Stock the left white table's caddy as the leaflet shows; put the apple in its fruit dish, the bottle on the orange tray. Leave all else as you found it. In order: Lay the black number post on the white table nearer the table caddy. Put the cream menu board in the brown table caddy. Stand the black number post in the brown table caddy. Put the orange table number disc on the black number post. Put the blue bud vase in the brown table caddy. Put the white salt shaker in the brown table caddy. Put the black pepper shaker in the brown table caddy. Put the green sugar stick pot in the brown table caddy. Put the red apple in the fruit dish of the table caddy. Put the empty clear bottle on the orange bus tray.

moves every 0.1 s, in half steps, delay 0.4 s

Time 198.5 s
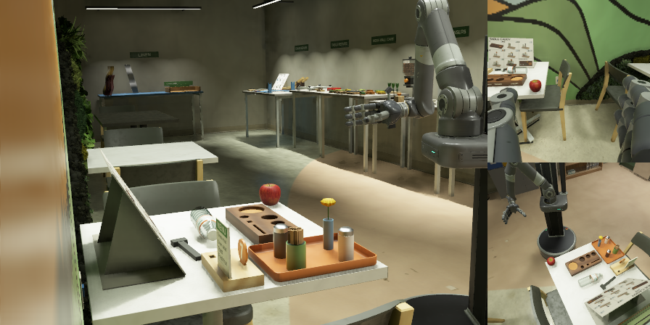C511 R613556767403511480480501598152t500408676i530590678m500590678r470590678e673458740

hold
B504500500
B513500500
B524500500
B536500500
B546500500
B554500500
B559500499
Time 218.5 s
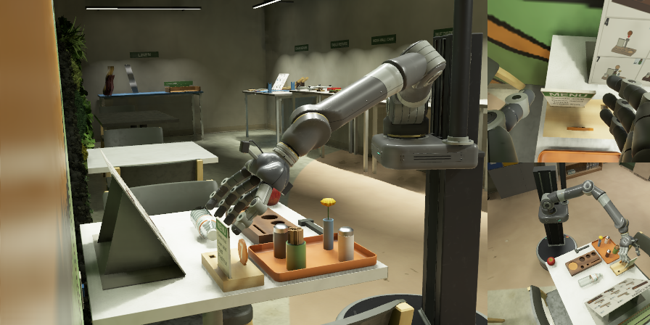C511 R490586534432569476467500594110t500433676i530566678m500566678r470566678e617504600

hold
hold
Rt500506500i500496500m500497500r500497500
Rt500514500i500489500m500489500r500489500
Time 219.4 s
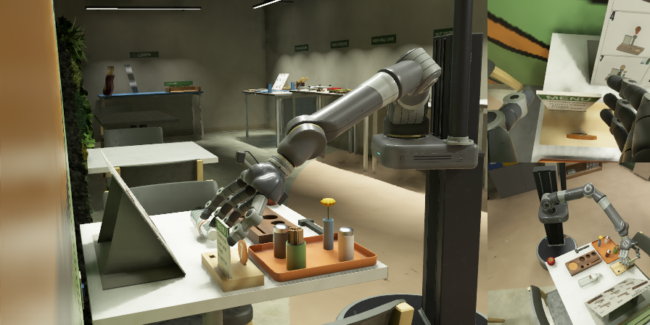C511 R487591533431568475466500594104t500436676i530563678m500563678r470563678e614509599

Rt500499500i500497500m500497500r500498500
Rt500505500i500495500m500495500r500496500
Rt500511499i500492499m500491499r500492499
R500496500t500511499i500492499m500490499r500492499
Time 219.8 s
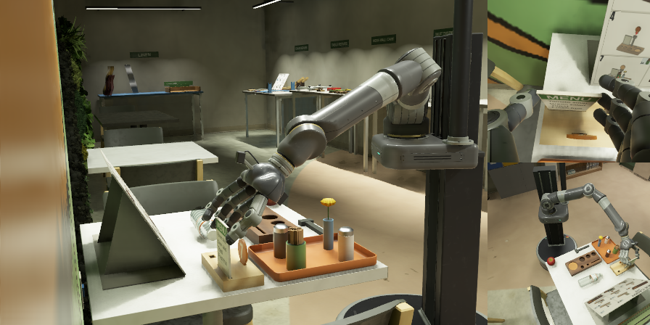C511 R487590533431568475466500594088t500443676i530553678m500555678r470554678e614509599

R500484500t500511499i500493499m500488499r500492499
R500470500t500508500i500496500m500488500
R500458502t500505500i500499500m500489499r500499500
R500456502t500503500i500501501m500490500r500501501
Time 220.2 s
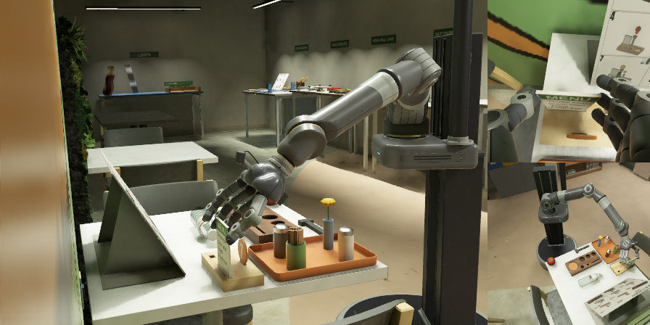C511 R487591533431568475466500594086t500444676i530548678m500553678r470549678e614509599

R500474500t500502500i500502501m500491500r500502501
R500492500t500501500m500492500r500502501
Ri500501500r500502500
Rt500502500i500501500
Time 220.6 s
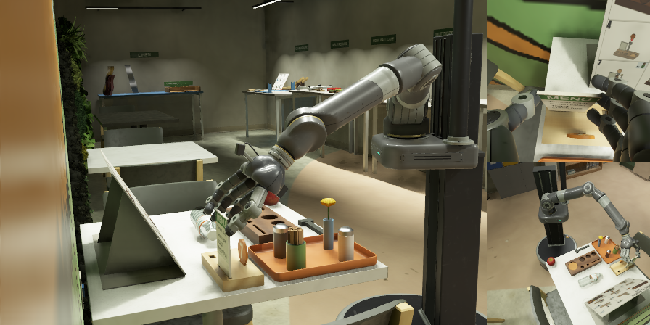C511 R487585533431568475466500594085t500445676i530542677m500554678r470542677e614506600

R496498504t500502500m500494500
R481496522i500501500r500501500
R465494546t500502500
R460490571i500501500
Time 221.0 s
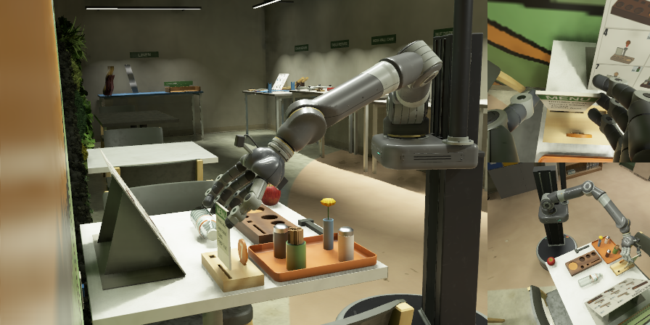C511 R487581533431568475466500594086t500443676i530544678m500552678r470545678e615504600

R468488586
R501490593
R535494592t500502500
R553496592
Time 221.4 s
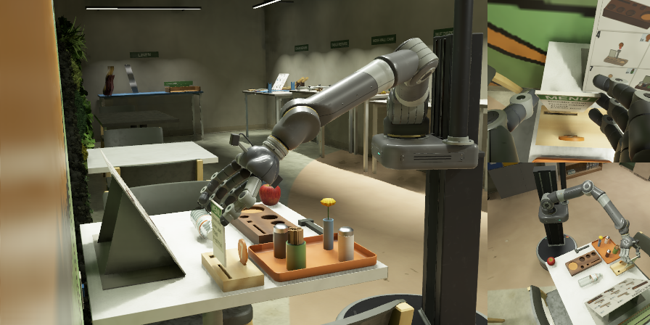C511 R483581538431568475466500594086t500442676i530544678m500552678r470546678e612501602

R557498592
R555498590502502498500
R555496590
R555498590
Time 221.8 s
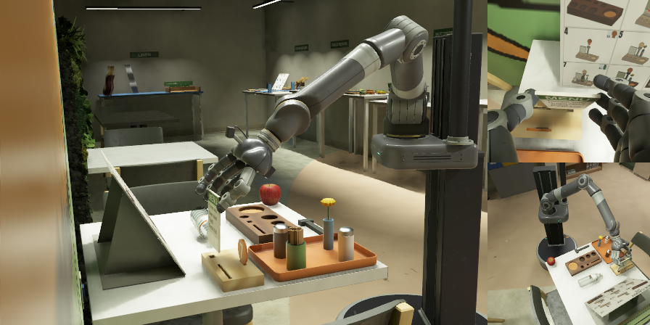C511 R483579558431568475466500594086t500442676i530545678m500552678r470546678e609485612

R553498590
R550498583
R545500571
R528512549
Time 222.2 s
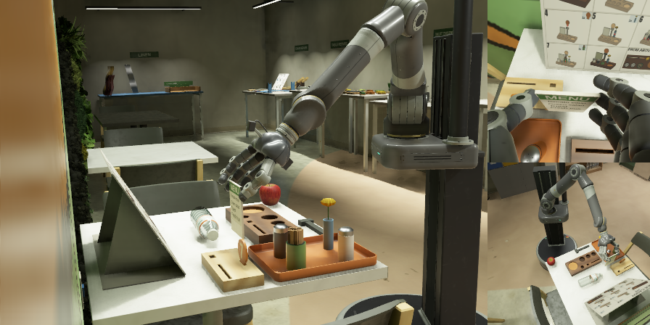C511 R496578578431568475466500594086t500442676i530545678m500552678r470546678e613468626

R513520527
R503516510
hold
hold
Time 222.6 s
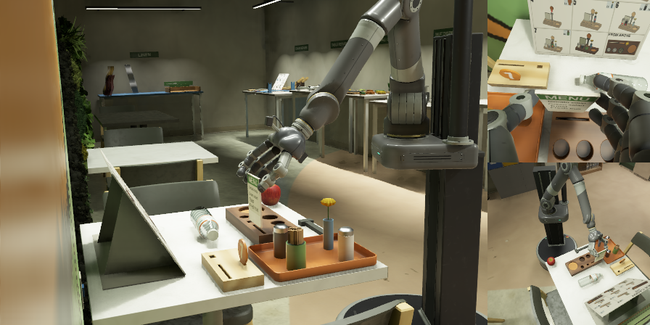C511 R507578596431568475466500594086t500442676i530545678m500552678r470546678e615457641

hold
R498506502
R499512506500500502500
R498518504
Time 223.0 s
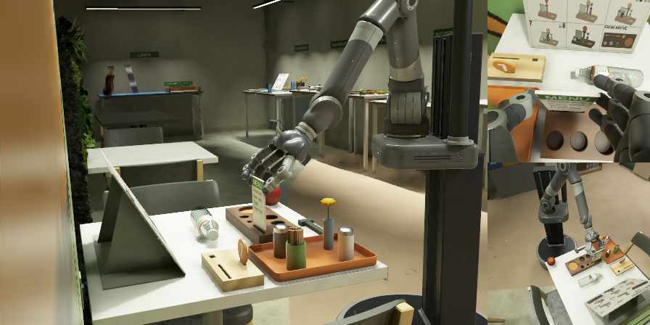C511 R509581599431569476466500594086t500442676i530545678m500552678r470546678e613456642

R500522502
R500524500e486512488
R500524502e486512486
R500524500e486512488
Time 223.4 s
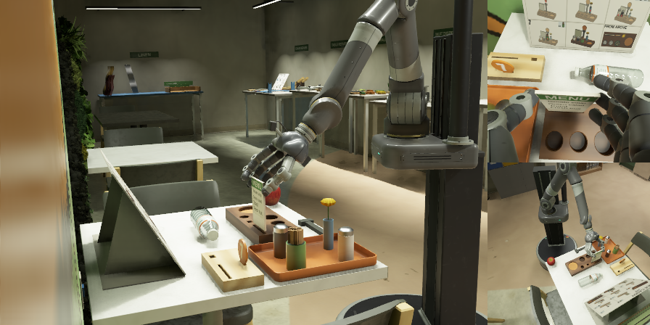C511 R509582600431568476466499594086t500442676i530545678m500552678r470546678e611457641

R502524500e487512489
R500514500e491508495
Re496502498
hold
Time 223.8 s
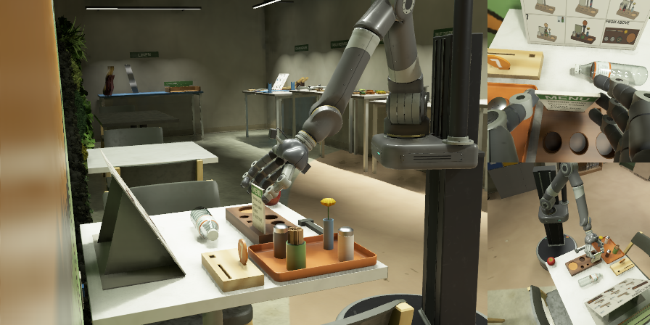C511 R509588600431568476466499594086t500442676i530545678m500552678r470546678e608460638

hold
Rt500502500m500496500
Rt500501500m500499500
Rt500499500i500501500m500501500r500501500
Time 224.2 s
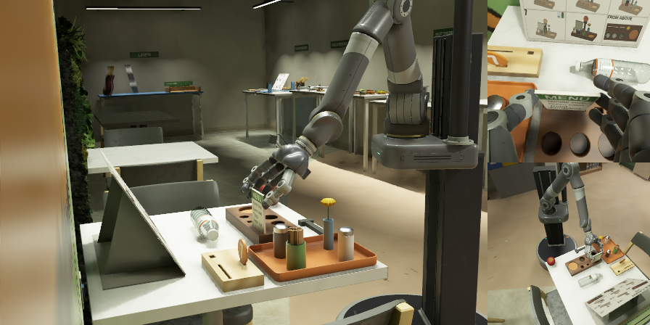C511 R509590600431568476466499594086t500442675i530545678m500551678r470546678e607461638

Rt500498500i500503500m500502500r500503500
Rt500496500i500504500m500503500r500504500
Rt500495500i500505500m500505500r500505500
Rt500491500i500516500m500510500r500515500
Rt500495500i500515500r500514500
Rt500498501
hold
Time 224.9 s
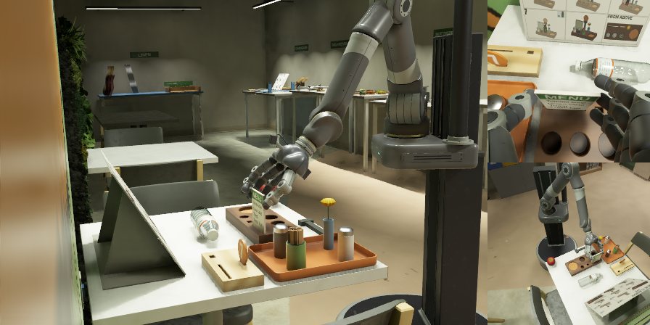C511 R509591600431568476466499594090t500440675i530547678m500553679r470548678e607461638

Rt500501500
hold
hold
hold
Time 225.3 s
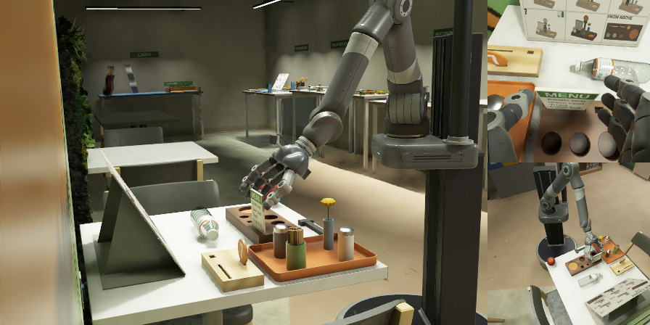C511 R509591600431568476466499594106t500433676i530562678m500563679r470562678e607461638

R500496502498502500500
R500474502497512494500
R498454500495522489500
R502450498494524487500
R502458500494524487500
R504462502494524487500
R509466505492526485500
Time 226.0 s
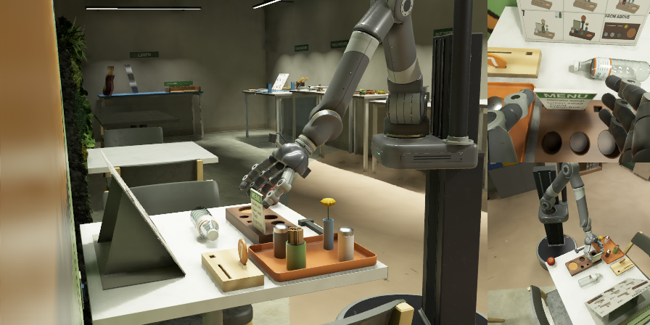C511 R509588601431569478470501595105t500434676i530563678m500563679r470563678e609460638

R516476512492530485500
R522490519494530485500
R531504525494530485500
R534514532494530485500
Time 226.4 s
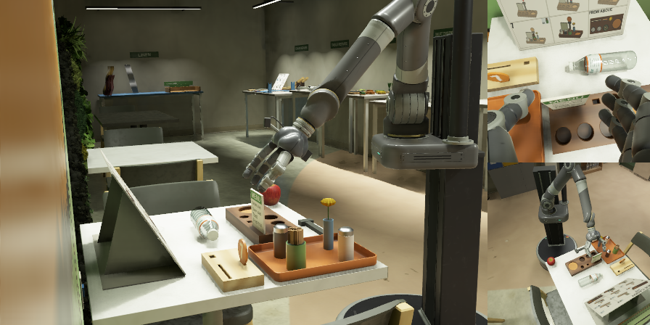C511 R510579601436575486489508599105t500434676i530563678m500563679r470563678e625461631

R536520536494530483500
R538524536492530483500
R538524536492530483500
R538522536494528483500
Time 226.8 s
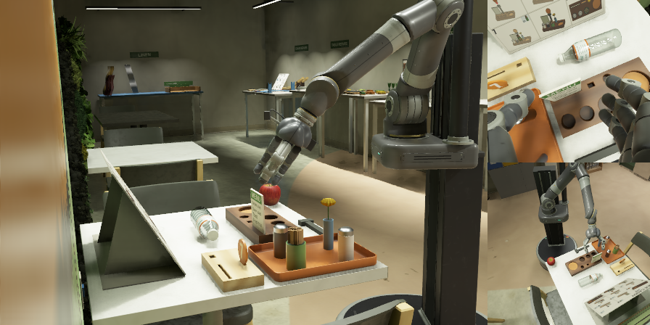C511 R515576605443582495513515598105t500434676i530563678m500563679r470563678e637468622

R538522534494528483500
R538522534494530483500
R538522536494530483500
R536524536492528483500
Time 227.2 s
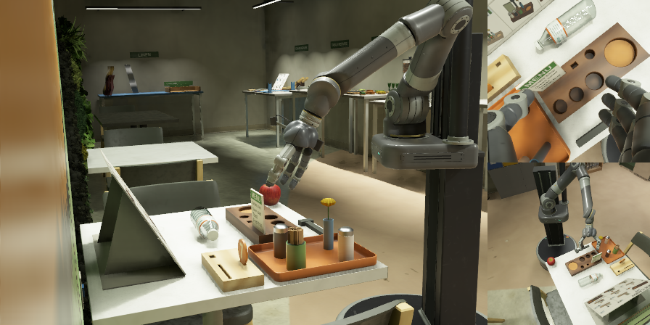C511 R525582614455590502540518590105t500434676i530563678m500563679r470563678e642471618

R534526534492528483500
R530530533494528483500
R524536529494530483500
R520540530492530483500
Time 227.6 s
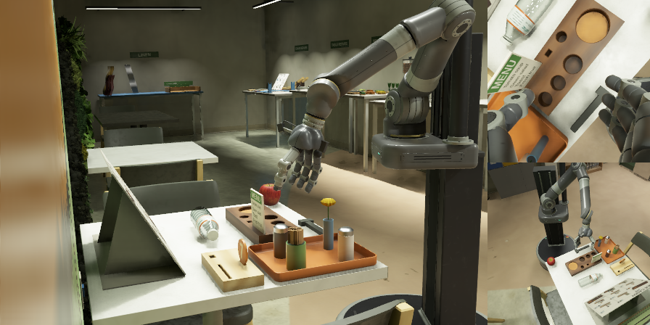C511 R533586620467594505559516579105t500434676i530563678m500563679r470563678e642472617

R513544529492528483500
R509546527492528483500
R507548525492528483500
R507548525492526483500
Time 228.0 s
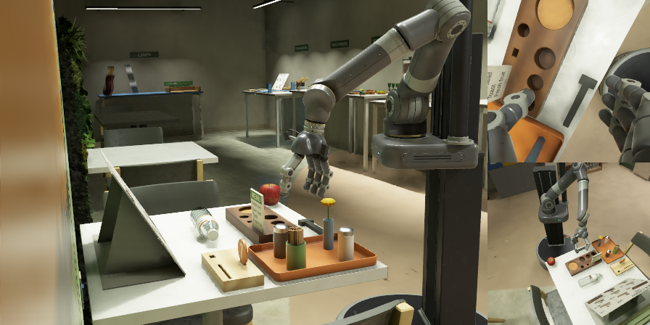C511 R540593627480598506577512563105t500434676i530563678m500563679r470563678e637474616

R504538520494522487500
R503518510497512494500
hold
hold
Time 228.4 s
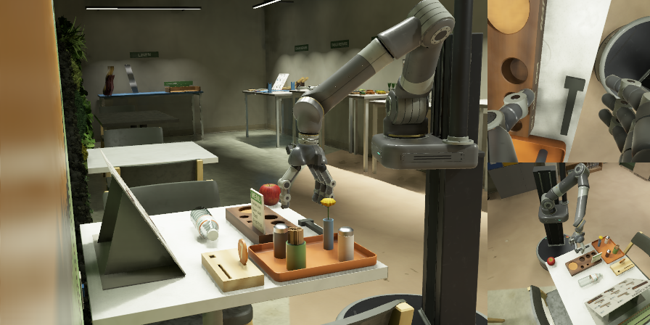C511 R543605634496600502591503541105t500434676i530563678m500563679r470563678e622478613

hold
R498520500t500507500i500493500m500494500r500493500
R498538500t500513500i500488500m500489500r500488500
R498538500i500488500m500489500r500488500
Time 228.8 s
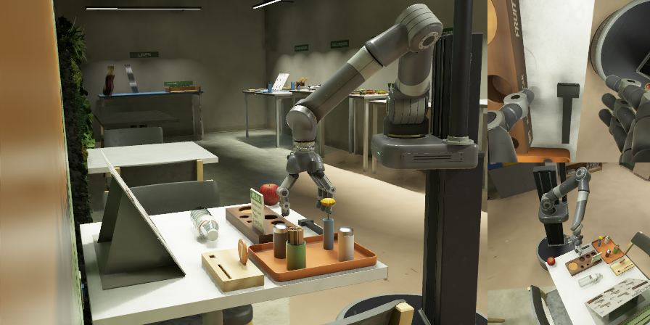C511 R544609636500600500594500534105t500434676i530563678m500563679r470563678e619480613

R500526500i500488500m500489500r500488500
R500514502t500504500i500488500m500489500r500488500
Rt500504500i500495500m500489500r500495500
Rt500510500i500495500m500495500r500495500
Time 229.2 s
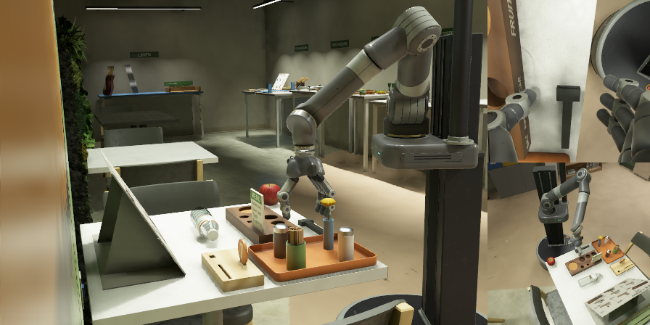C511 R544613636500600500594500534095t500440676i530557678m500558678r470557678e617482611

Rt500501500i500499500m500500499r500499500
Rt500504500i500495500m500498500r500495500
Rt500505500i500498500m500498500r500498500
Rt500505500
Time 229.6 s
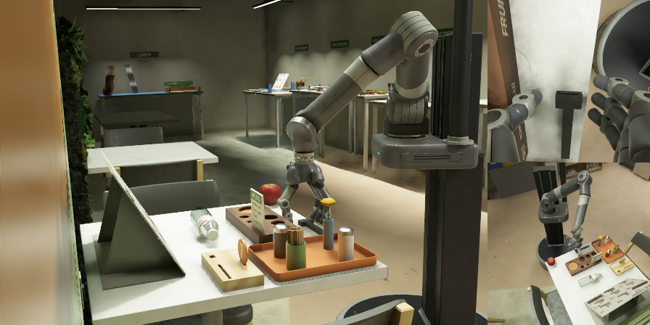C511 R543617636500600500594500534074t500447676i530544678m500544679r470544678e615485610

Rt500501500i500499500r500499500
Rt500504499i500496499m500497499r500496499
Rt500504500i500496500m500496500r500496500
Rt500512500i500488500m500488500r500488500
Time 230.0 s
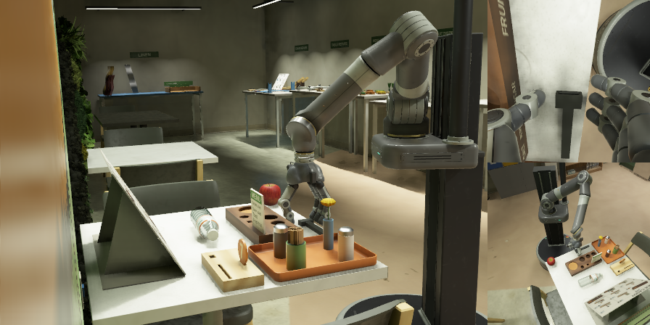C511 R544617636500600500594500534066t500453676i530541678m500542678r470541678e615485610

Rt500512500i500489500m500488500r500489500
Rt500512500i500495500m500494500r500495500
Rt500501500i500499500m500499500r500499500
Rt500501499i500498499m500498499r500498499
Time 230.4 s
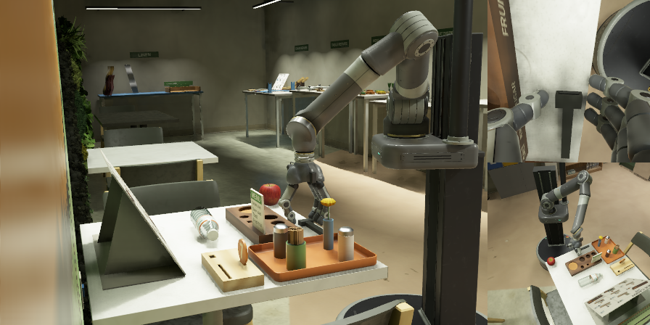C511 R544617636500600500594500534057t500458676i530537678m500538678r470537678e615485610

hold
hold
hold
R498496498
R498484498
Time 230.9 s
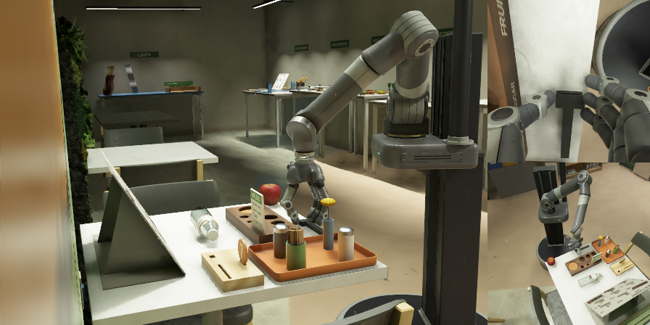C511 R544617636500600500594500534041t500467675i530532678m500532678r470531678e615484610

R498470500t500503500i500498500m500496500r500497500
R500460502i500497500r500497500
R500460502t500505499i500497500m500496499r500497500
R500476500t500506499i500496500m500494499r500497500
Rt500507499m500493499r500497500
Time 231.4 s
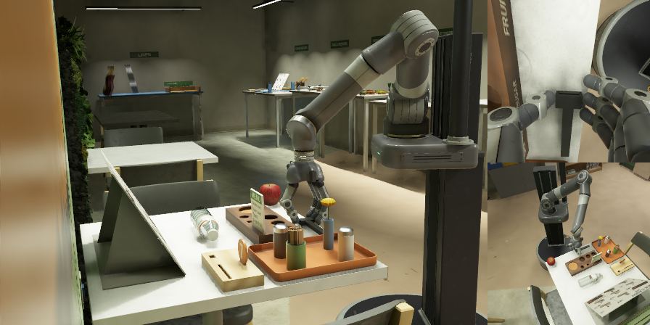C511 R543615636500600500594500534040t500467675i530530677m500531678r470530677e616484611

R500500500t500508498i500497499r500497499
Rt500508498i500497499m500490498r500496499
Rt500509497i500497499m500489497r500496499e495492509
Ri500497500m500488497e486478522
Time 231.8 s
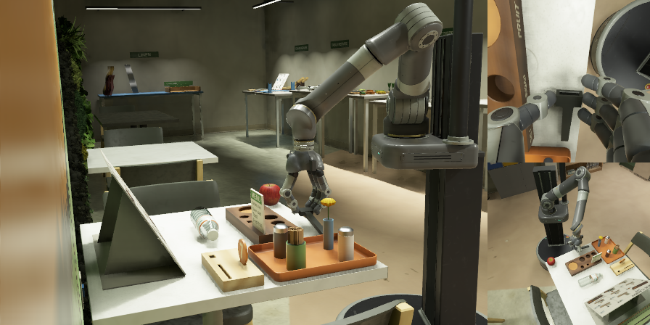C511 R543608636500600500594500534038t500469675i530526677m500531678r470526677e619479613

Rt500509498e480468533
Rm500487497e476464539
Ri500499500r500499500e477466541
Re478470539
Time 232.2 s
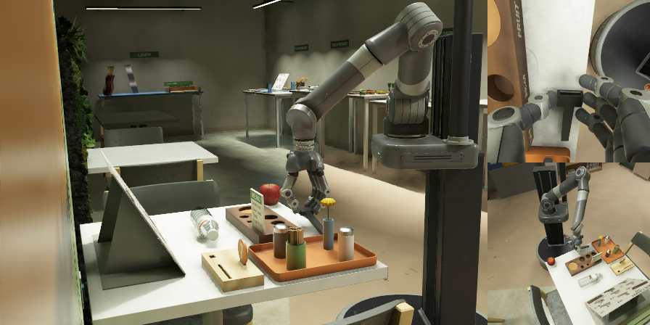C511 R544608636500600500594500534037t500471675i530523676m500531679r470522677e619478614

Re478472539
Re478474537
Rt500507498m500488497e478478537
Rt500506498e480480537
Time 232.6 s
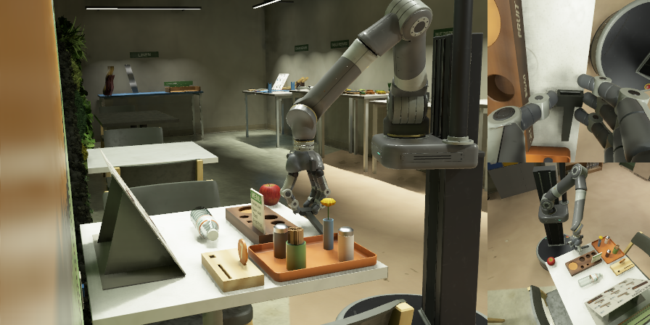C511 R543608636500600500594500534037t500472675i530521677m500532679r470521676e613469624

R494488497499492506500i500501500r500501500
R483474492496482517500
R481466490495476523500
R479464490495474525500t500508498i500499500m500487497r500499500
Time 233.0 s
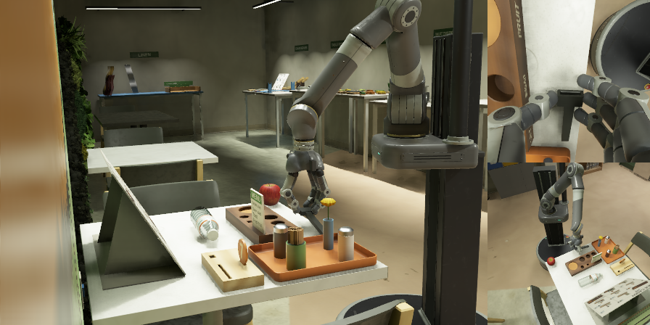C511 R543608636500600500594500534037t500472675i530521677m500532679r470520676e609465630

R479466490495474525500
R478466488497476525500
R477466491497476525500
R479466490497476525500t500507498
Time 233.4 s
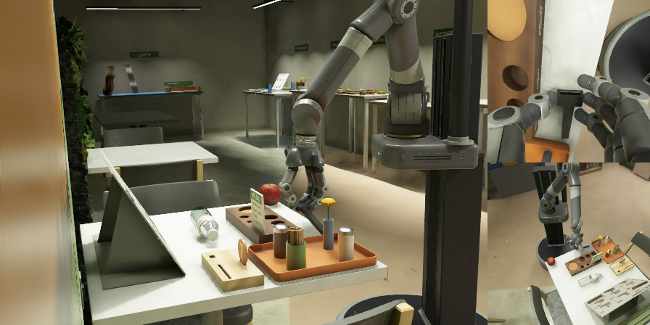C511 R540603635489599497589511545037t500471675i530521677m500532679r470521676e611459638

R479466490499478526500
R479468490501478526500i500501500m500488497r500501500
R478468488503478526500t500506498
R479468490503478528500t500506499r500501501
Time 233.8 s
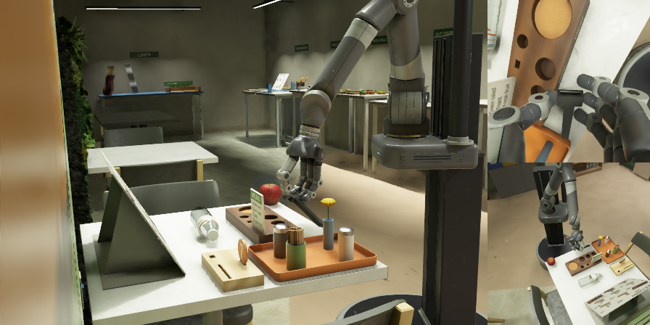C511 R535596632472595490574528561037t500471675i530520677m500531679r470520676e615452649

R479466490503478528500
R477464491505480528500
R478464488505480528500
R478468488505480528500m500489498
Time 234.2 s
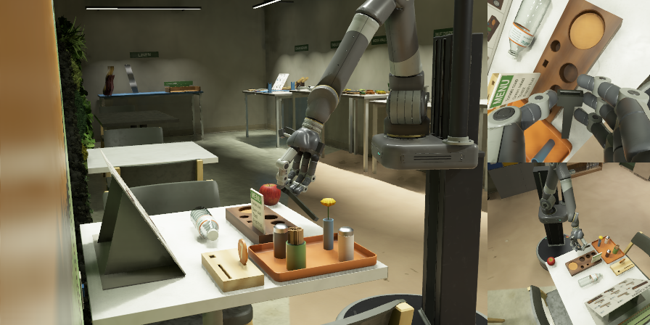C511 R529588630456588485556540573037t500471675i530521677m500532679r470520676e616448659

R477468489506482530500t500505499
R478468488508482529500i500501501m500490498r500501500
R480466488509484529500t500504499
R477466491509484529500t500503499i500502501m500491498
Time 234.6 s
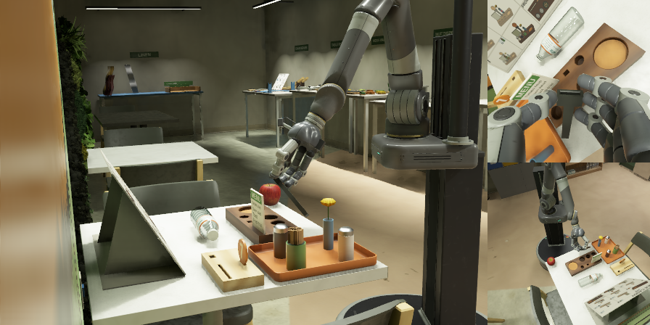C511 R524580627441578480533547582037t500471676i530521677m500531679r470521677e615446668

R477468489509484529500r500501500
R477470489512486531500t500503499
R479470490512488531500t500504499
R479472490512488531500t500505499m500491498
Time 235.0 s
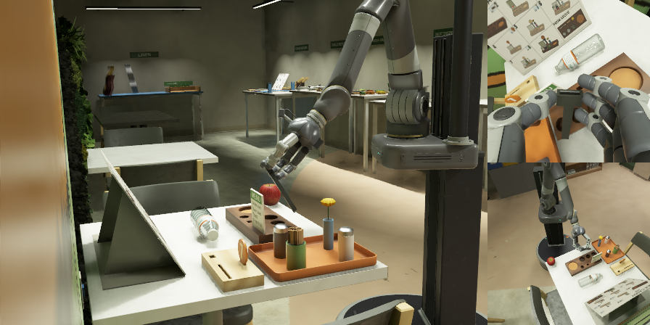C511 R519573625428565475511546588037t500470676i530522677m500531679r470522677e615445669

R479478490512490531500t500506499i500499500r500499500e482512466
R481490492512490531500e474518455
R487502493514492533500
R492516497514494533500t500505499
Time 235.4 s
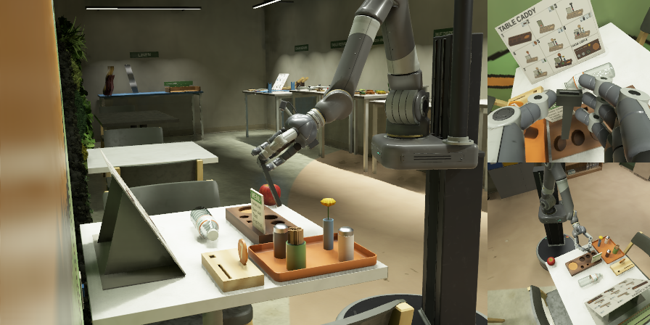C511 R513565622418549471491538592038t500469676i530523678m500530679r470522677e614446667

R494528499514494533500t500504499i500501500m500492498r500501500
R498540498514494533500t500503499r500502500
R500544500514496531500i500502500m500493498
R500542500513498529500
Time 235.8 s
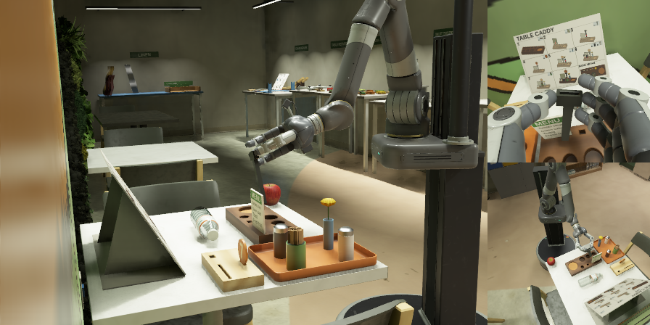C511 R509562620410530469474522594037t500470676i530522678m500530679r470522677e606452655

R500530502508498519500t500505499i500500499m500492498r500499500
R500514502t500508498i500498500m500491498r500498500
Rt500510497i500497499m500490497r500497499
R500500500500500502500
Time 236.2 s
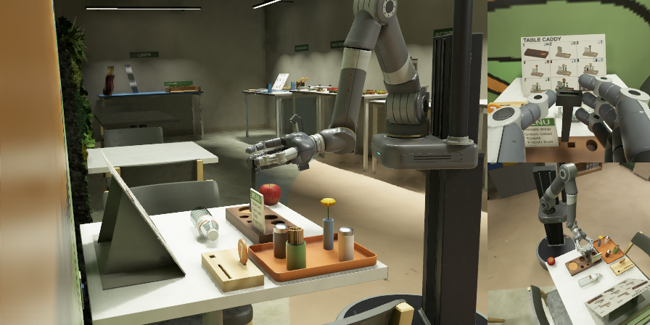C511 R508569620407514467468507594038t500469676i530523678m500530679r470523677e596463641

Rt500508498i500499500m500490498r500499500
Rt500506498
Rm500490498
R492498499503502492500t500505499i500501500r500501500
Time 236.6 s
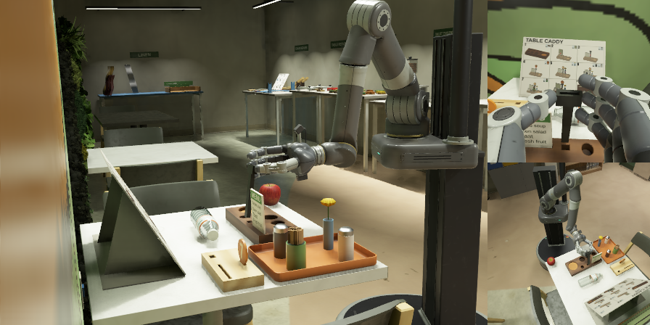C511 R508573620406508466466500594037t500470676i530522677m500530679r470522677e591471635

R483496496510502479500
R490496497510500481500t500504499
R498498500t500505499
R500500500502498496500
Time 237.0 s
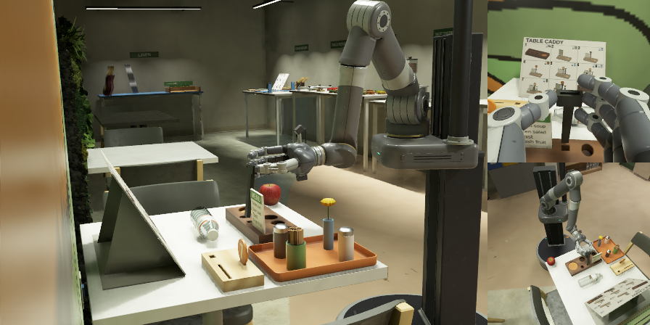C511 R508573620406507466466500594037t500470676i530521677m500531679r470521677e591471635

R500500500
hold
hold
R500504498502502500500
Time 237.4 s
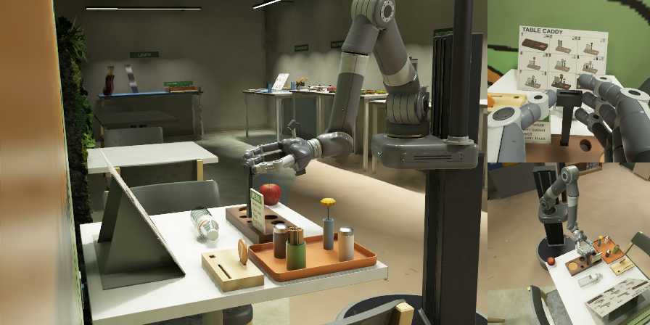C511 R506573619407519468467498594037t500470676i530522677m500530679r470522677e595464640

R500508498502506500500
R500516498
R500522500
R498524502
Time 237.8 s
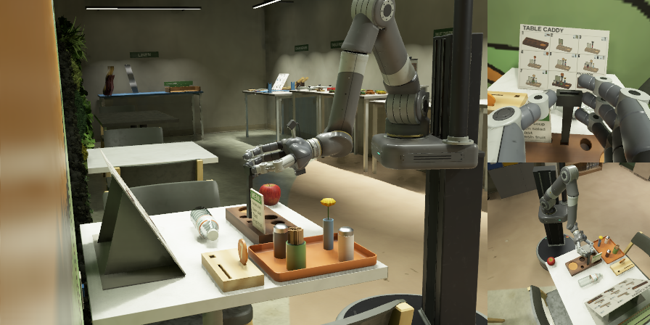C511 R506573619408520467466499594037t500470676i530522677m500530679r470522677e595464641

R500524500e489522479
R500524500e491522479
R500524500
R500516502
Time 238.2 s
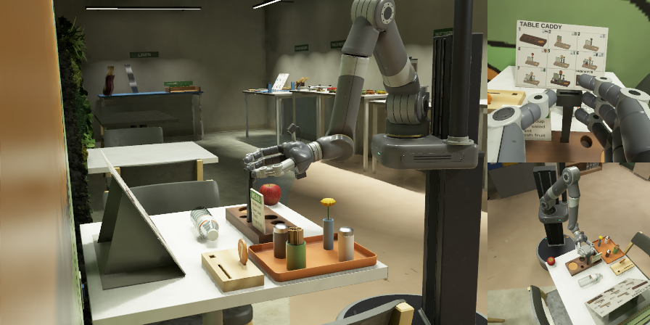C511 R506576619407520470469498595037t500470676i530522677m500530679r470522677e594466638

hold
hold
Rm500492498
R500500500t500502499m500496499
